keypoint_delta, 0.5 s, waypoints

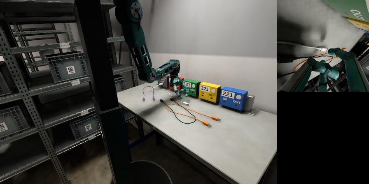R 274 430 889, 26 77 -59, 30 -64 -70, 38, tips 0 30 106, 22 13 152, -22 13 152. Base. Camera 479, -4 38 93, 99 10 0

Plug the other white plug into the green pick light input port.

R514539478492504501494498494t500500500i499500499m500500500 B500500500
